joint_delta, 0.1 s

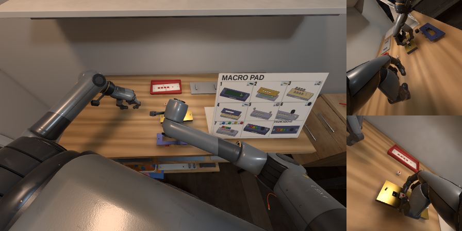R joints 46 11 -76 94 11 -78 75, 471 171 24, -1 2 -100, 96 29 0, 2, tips 17 32 108, 25 57 109, 6 44 67, -13 41 60. L joints -18 52 14 118 81 -74 -46, 420 383 50, 0 0 -100, -59 81 0, 10, tips 17 -28 107, 26 -65 109, 6 -43 74, -13 -40 66. Torso joints 633. Head 22 56. Camera 116 27 596, 52 21 -83, 37 -93 0

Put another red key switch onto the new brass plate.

R500498499497499502501498t501503499i500496498m500500500r500500500 L500500500500500500500501t500500500i500499499m500500500r500500500
